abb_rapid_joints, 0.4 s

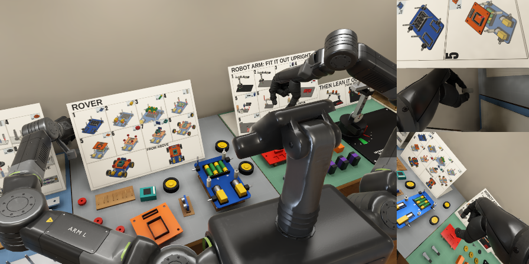R joints 134 56 -77 115 103 -90 41, 409 -185 305, 0 0 -100, 92 40 0, 17, tips 15 24 124, 15 69 126, 6 44 74, -10 40 66, -21 40 59. L joints 111 58 -106 62 113 -37 -64, 697 471 91, 45 32 -83, -66 75 -7, 3, tips 15 -33 124, 16 -57 126, 7 -45 63, -10 -42 56, -22 -42 50. Torso joints 183. Base. Camera -156 249 758, 73 -23 -64, -30 -95 0
T_ROB_R: MoveAbsJ [134.3,56.3,-76.7,114.8,102.9,-90.2,40.9], vmax, fine, tool0;
T_ROB_R: g_MoveTo 17.2;
T_ROB_R: Set_thumb [15.4,24.2,124.1];
T_ROB_R: Set_index [15.4,69.3,125.7];
T_ROB_R: Set_middle [6.5,43.6,73.7];
T_ROB_R: Set_ring [-9.8,40.1,65.8];
T_ROB_R: Set_little [-20.9,39.6,59.3];
T_ROB_L: MoveAbsJ [111.2,57.6,-106.4,61.5,113.2,-37.5,-63.6], vmax, fine, tool0;
T_ROB_L: g_MoveTo 2.6;
T_ROB_L: Set_thumb [15.0,-33.2,124.4];
T_ROB_L: Set_index [16.0,-56.5,125.5];
T_ROB_L: Set_middle [6.6,-45.2,63.1];
T_ROB_L: Set_ring [-10.0,-41.9,56.0];
T_ROB_L: Set_little [-21.8,-41.8,50.5];
Set_torso [182.6];
Set_base [0.0,0.0,0.0];

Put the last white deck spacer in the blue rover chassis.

T_ROB_R: MoveAbsJ [134.4,56.3,-76.7,114.8,103.0,-90.2,40.9], vmax, fine, tool0;
T_ROB_R: g_MoveTo 17.9;
T_ROB_R: Set_thumb [15.8,23.8,124.7];
T_ROB_R: Set_index [15.3,68.4,125.4];
T_ROB_R: Set_middle [6.5,43.7,73.8];
T_ROB_R: Set_little [-21.0,39.2,60.0];
T_ROB_L: MoveAbsJ [113.5,55.3,-104.7,56.9,113.8,-42.4,-60.7], vmax, fine, tool0;
T_ROB_L: g_MoveTo 0.0;
T_ROB_L: Set_thumb [16.2,-42.1,122.1];
T_ROB_L: Set_index [17.2,-47.4,122.5];
T_ROB_L: Set_middle [6.6,-44.6,63.6];
T_ROB_L: Set_ring [-10.5,-41.4,56.7];
T_ROB_L: Set_little [-21.3,-41.4,50.7];
Set_base [0.0,-0.1,0.0];
